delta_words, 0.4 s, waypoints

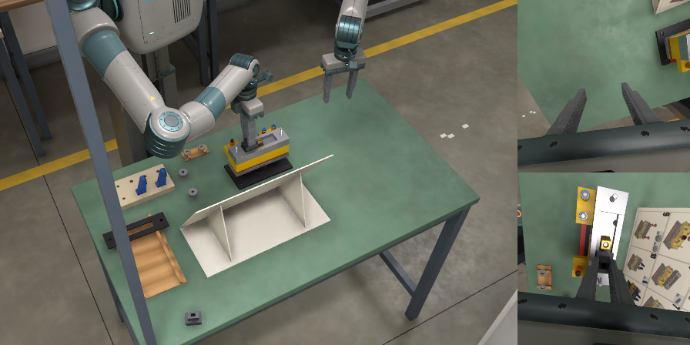R -4 1351 1264, 7 99 -12, 48 -14 -87, 19. L 279 1319 1428, -1 100 0, -96 -1 -29, 68. Base. Camera 1506, 1 77 64, 100 -2 0

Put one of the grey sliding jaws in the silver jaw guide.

R left 2 down 5 away 3 tipaway 0 close 19 L right 0 cw 1 B500500500
